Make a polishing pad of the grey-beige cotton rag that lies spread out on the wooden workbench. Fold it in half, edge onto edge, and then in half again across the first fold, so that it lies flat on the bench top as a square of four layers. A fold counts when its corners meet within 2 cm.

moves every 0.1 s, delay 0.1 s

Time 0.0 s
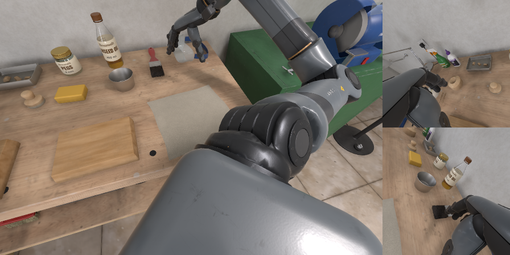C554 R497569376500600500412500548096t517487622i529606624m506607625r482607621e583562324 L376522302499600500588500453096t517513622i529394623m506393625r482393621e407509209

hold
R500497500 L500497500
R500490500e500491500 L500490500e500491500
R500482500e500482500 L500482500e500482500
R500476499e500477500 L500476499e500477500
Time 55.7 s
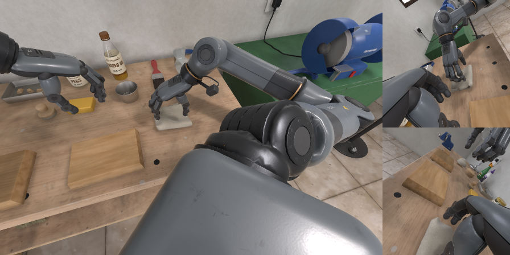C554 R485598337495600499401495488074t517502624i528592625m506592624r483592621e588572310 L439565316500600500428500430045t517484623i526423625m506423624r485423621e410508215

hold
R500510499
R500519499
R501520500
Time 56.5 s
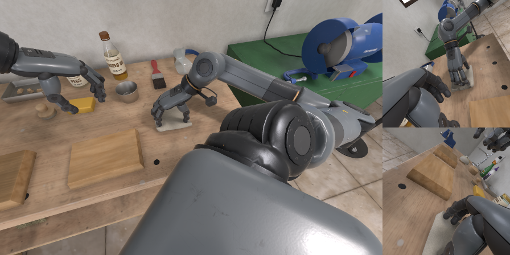C554 R485608337495600499401495488074t517502624i528592625m506592624r483592621e589574307 L439565316500600500428500430045t517484623i526423625m506423624r485423621e410508216

hold
hold
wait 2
R500499500
R500493500
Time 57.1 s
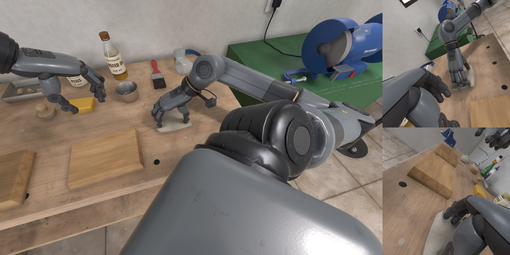C554 R485609337495600499401495488074t517502624i528592625m506592624r483592621e589574307 L439565316500600500428500430045t517484623i526423625m506423624r485423621e410508216

R500486500t501499500
R500482500t500499500
R499481503
R493485515500500498500
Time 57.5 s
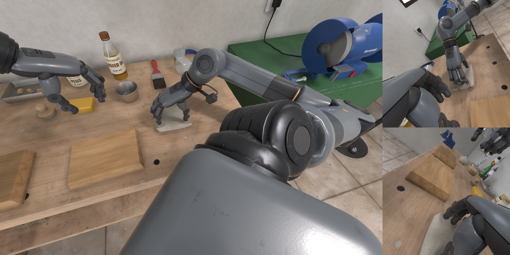C554 R485603338495600499401495488074t517501624i528592625m506592624r483592621e589573309 L439565316500600500428500430045t517484623i526423625m506423624r485423621e410508216

R487490529500500497500
R484496537500499497500
R483500537501499497500
R484504534501499497500t500501500
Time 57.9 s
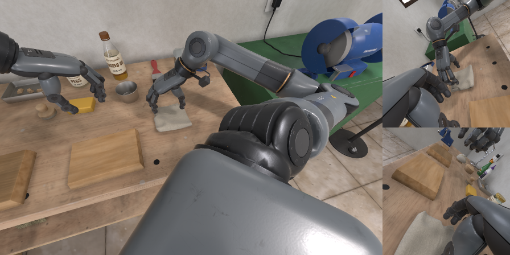C554 R481599348498600499401498488075t517501624i528592625m506592624r483592621e583570321 L439565316500600500428500430045t517484623i526423625m506423624r485423621e410508215

R487507530
R492506519501500499500
hold
hold
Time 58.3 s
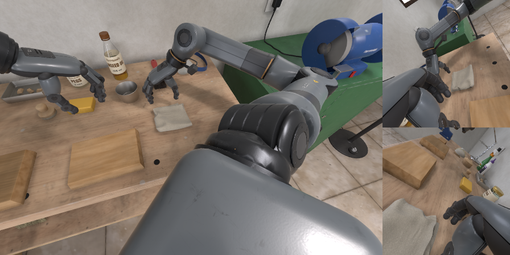C554 R475601360501600499401501487074t517501624i528592625m506592624r483592621e576567331 L439565316500600500428500430045t517484623i526423625m506423624r485423621e411508215

R501499499
hold
hold
R506501496500507501500t500494500i501506500m500506500r500505500
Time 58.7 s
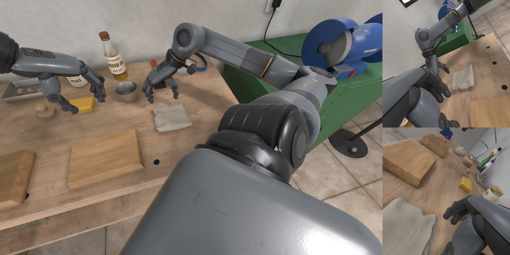C554 R475601360501600500401501487074t517501624i528592625m506592624r483592621e576567331 L439565316500600500428500430045t517484623i526423625m506423624r485423621e410508216

R512502491500514501500t500491500i501509500m500509500r499509500
R514503490500517501500
R512503492500516501500r500504500
R508506495500515501500
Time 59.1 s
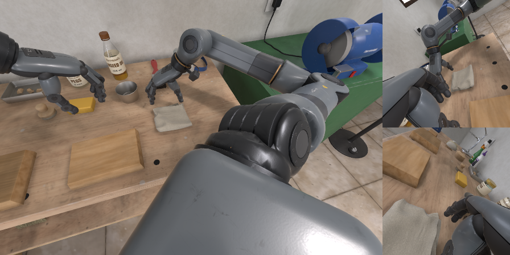C554 R480602357500600500400500506091t517493624i529601625m506600624r483601621e583568322 L439565316500600500428500430045t517484623i526423625m506423624r485423621e410508216

R504508497500514501500
R501510499500509500500
R500510499
R500510499
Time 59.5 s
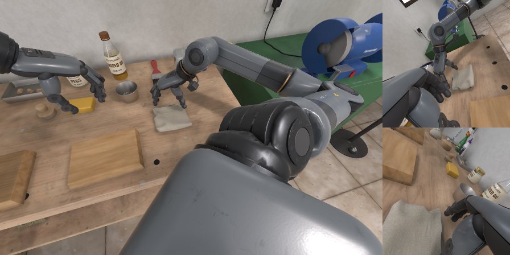C554 R481606356499600500403499523092t517492623i529601625m506601624r483601621e585569318 L439565316500600500428500430045t517484623i526423625m506423624r485423621e410508216

R501509500
R500507500
R500506500
hold
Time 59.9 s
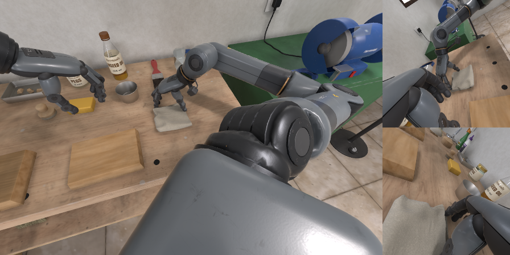C554 R482609356499600500403499523092t517492623i529601625m506601624r483601621e585570318 L439565316500600500428500430045t517484623i526423625m506423624r485423621e410508215

hold
Rt500501500
hold
hold
R500502499
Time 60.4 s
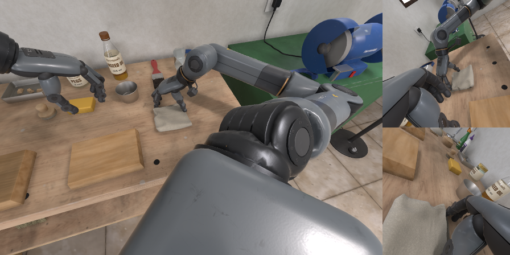C554 R482610356499600500403499523092t517492623i529601625m506601624r483601621e585570318 L439565316500600500428500430045t517484623i526423625m506423624r485423621e410508216

Rt500500501i500501500m500501500r500501500
R499502500
R498502500t501499500i500502500m500502500r500502500
Rt501498499i500502499m500502500r500502500
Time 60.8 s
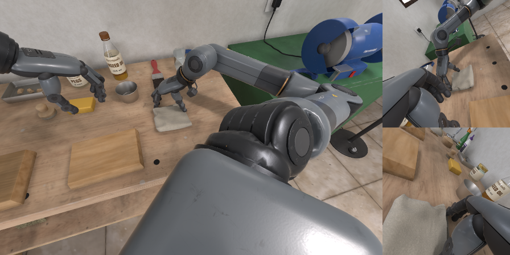C554 R481610356499600500403499523093t516491623i529602625m506602624r482602621e585570318 L439565316500600500428500430045t517484623i526423625m506423624r485423621e410508216

R498502500t501497499i500504499m500503500r500503500
Rt501497499i501505498m500503500r500503500
R498502500500499500500i501506498
hold
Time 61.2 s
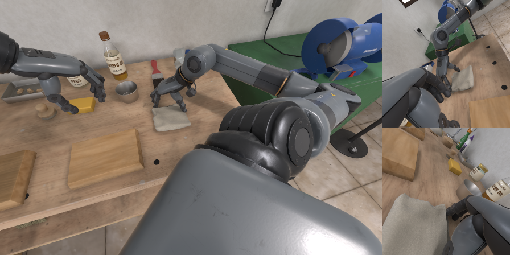C554 R480610356499600500402499522096t517488622i529603624m506605624r482605621e584570319 L439565316500600500428500430045t517484623i526423625m506423624r485423621e410508216

R499500500i501505498
R500498500t500501500
R500494500
R500490500i500501500
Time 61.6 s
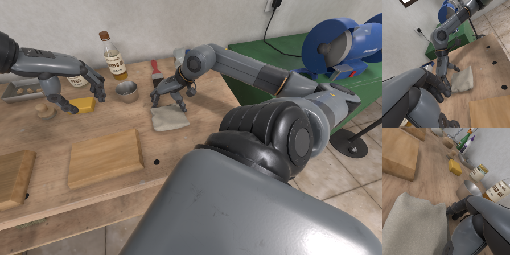C554 R480609356499600500402499522096t517489622i529605624m506605624r482606621e584570319 L439565316500600500428500430045t517484623i526423625m506423624r485423621e410508215

R499486500500499500500i500500501
R497486502500494500500
R495487504500488500500
R494490505500485500500
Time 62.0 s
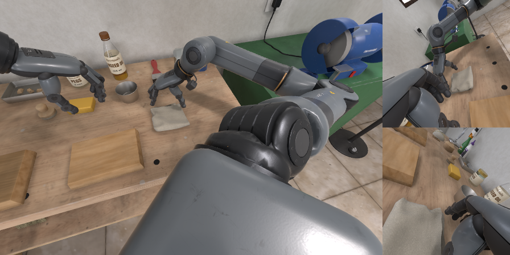C554 R480604357499600500401499516096t517489622i529604624m506605624r482606621e583569321 L439565316500600500428500430045t517484623i526423625m506423624r485423621e410508216

R494493505500485499500
R495495504500485499500
R496496503500485500500
R496497502500485500500
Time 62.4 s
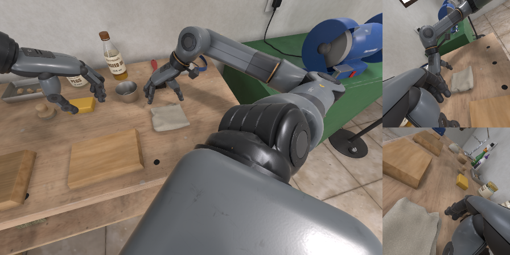C554 R477601358500600500400500490096t517489622i529603624m506605624r482606621e578568328 L439565316500600500428500430045t517484623i526423625m506423624r485423621e410508216

R497498502500486500500
R498499502500491500500
hold
hold
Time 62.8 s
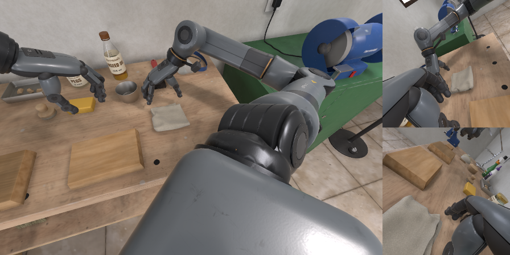C554 R476600359500600500403500476096t517489622i529603624m506605624r482606621e575568331 L439565316500600500428500430045t517484623i526423625m506423624r485423621e411508215

hold
hold
hold
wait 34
R497502502500503500500t500511501i500496500m500494500r500495500
